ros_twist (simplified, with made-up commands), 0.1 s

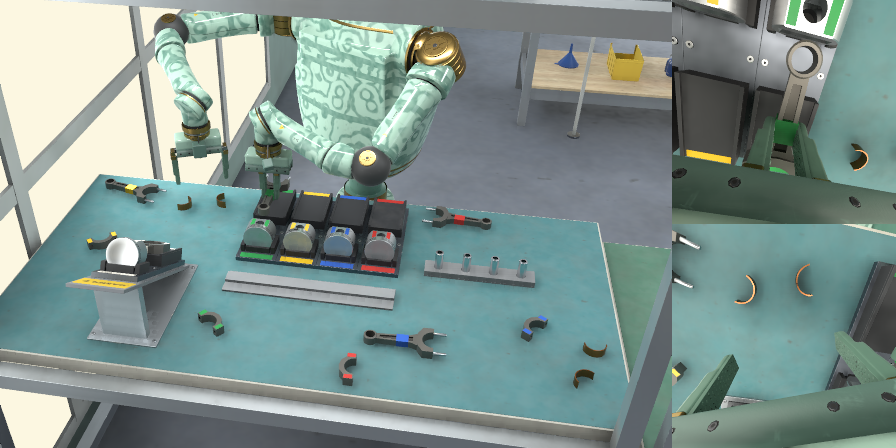R 440 -198 130, -1 0 -100, -80 60 1, 110. L 346 -48 92, 0 1 -100, 49 -87 0, 21. Base. Camera 1541 1127 1152, -64 -51 -57, -63 78 1

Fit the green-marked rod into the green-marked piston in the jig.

right_twist: {linear: {x: 0.000, y: 0.000, z: 0.000}, angular: {x: 0.00, y: 0.00, z: 0.00}}
right_gripper: {position: 0.110}
left_twist: {linear: {x: 0.005, y: 0.007, z: -0.064}, angular: {x: 0.00, y: 0.00, z: 0.00}}
left_gripper: {position: 0.000}
cmd_vel: {linear: {x: 0.000, y: 0.000}, angular: {z: 0.00}}
